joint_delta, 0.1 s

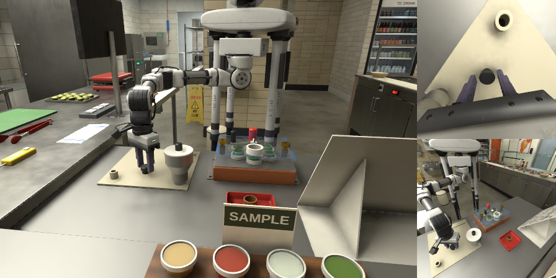R joints 55 91 -93 81 -89 87 -134, 813 -145 26, 0 0 -100, -33 -95 0, 46. Torso joints 640. Base. Camera 1449 338 418, -87 -35 -36, -38 93 1

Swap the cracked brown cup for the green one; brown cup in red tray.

R500498498502497497501500
